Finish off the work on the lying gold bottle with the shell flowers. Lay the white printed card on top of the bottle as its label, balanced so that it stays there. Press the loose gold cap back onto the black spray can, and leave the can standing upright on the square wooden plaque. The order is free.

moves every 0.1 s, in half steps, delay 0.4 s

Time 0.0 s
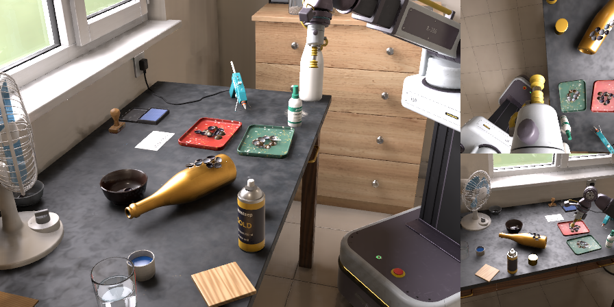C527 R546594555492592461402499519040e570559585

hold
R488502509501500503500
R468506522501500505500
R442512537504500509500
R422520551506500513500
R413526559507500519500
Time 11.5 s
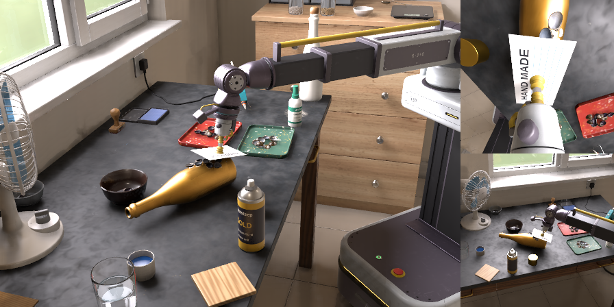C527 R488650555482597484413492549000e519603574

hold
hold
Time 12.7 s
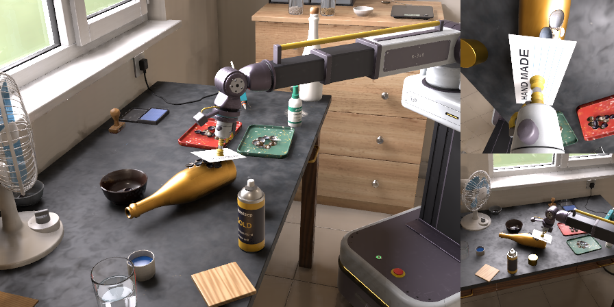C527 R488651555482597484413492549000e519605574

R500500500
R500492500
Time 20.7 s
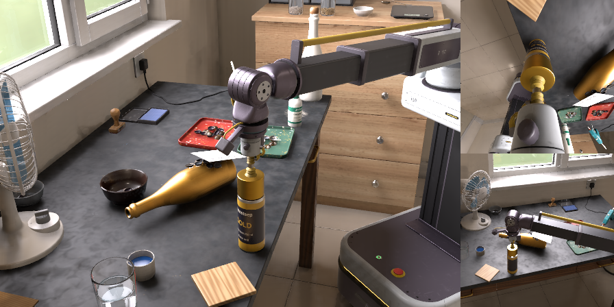C527 R507629489500600500406500535000e524584506

hold
hold
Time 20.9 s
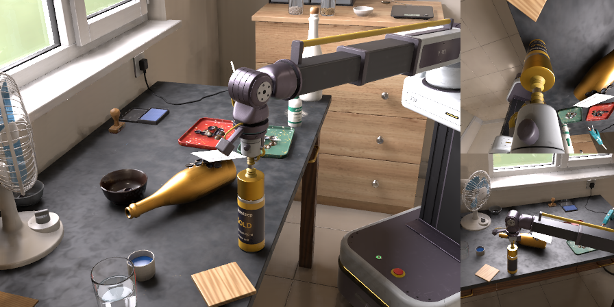C527 R507630489500600500406500535000e524584506

R500500500
R498480499
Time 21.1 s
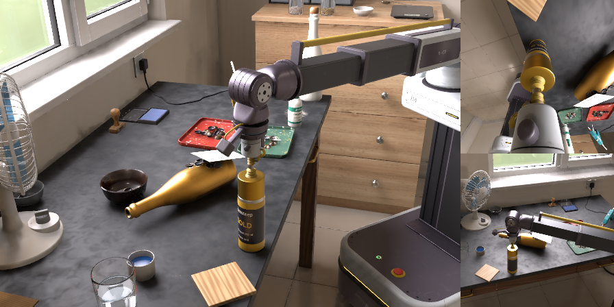C527 R507630489500600500406500535000e524585506

R498448496
R496420488
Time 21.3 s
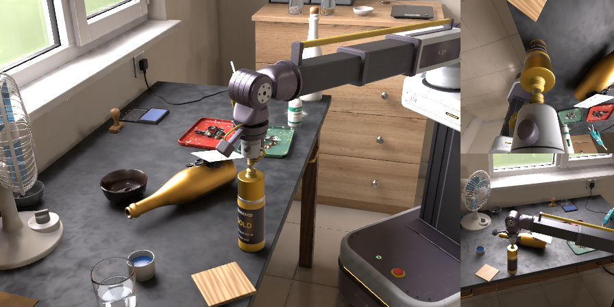C527 R507630489500600500406500535000e524585506

R486410466
R475414445500498500500
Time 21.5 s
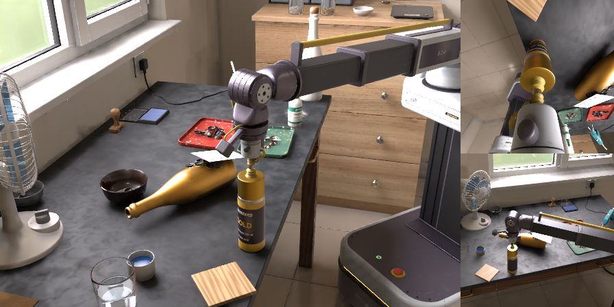C527 R506630489500600500406500535000e524585506

R467434424500496500500
R459458410500494500500
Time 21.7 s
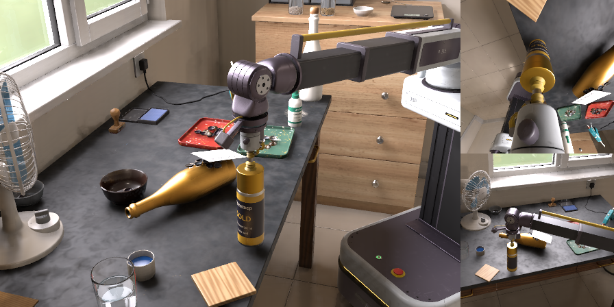C527 R506623488500600500406500535000e524581506

R457492401
R458518407500496500500
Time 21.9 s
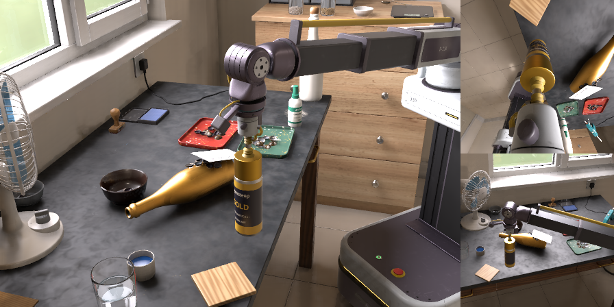C527 R504614484500600500406500535000e523572503

R467544424
R477560446
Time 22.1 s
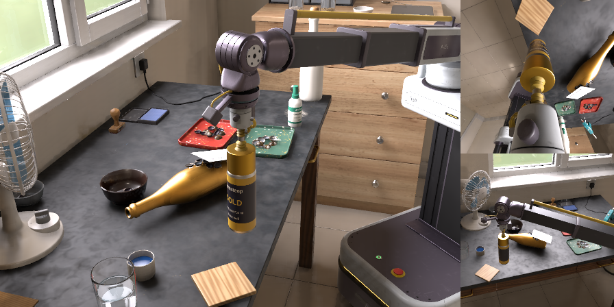C527 R501608476500600500406500533000e519565496

R487558471
R496546488
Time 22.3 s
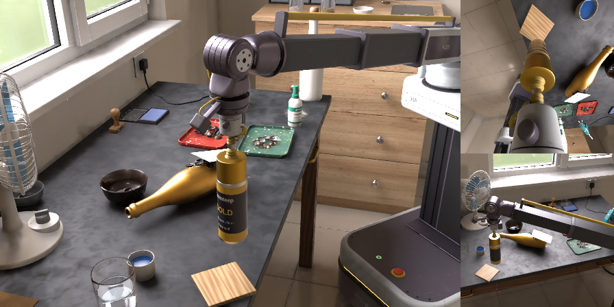C527 R496608465500600500405500531000e514564485

R499524497
hold
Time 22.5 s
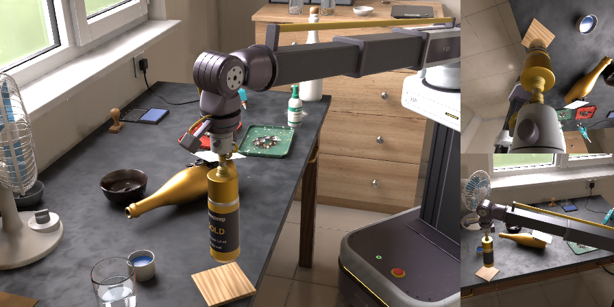C527 R493614458500600500405500531000e510568477

hold
hold
